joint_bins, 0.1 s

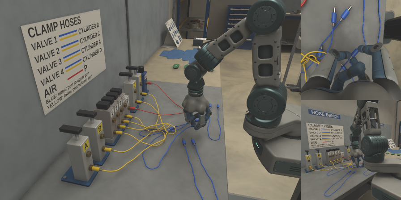R joints -39 56 5 139 6 39 -147, 414 4 57, -7 -6 -100, -58 81 -1, 3, tips 0 -12 157, 41 0 158, 0 10 156, 23 0 99. Torso joints 576. Base. Camera 407 831 606, 22 -86 -46, -97 -24 -1

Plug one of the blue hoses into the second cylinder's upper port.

128 128 125 128 128 131 128 0 128 128 128 128 128 128 128 128 128 128 128 128 128 128 128 128
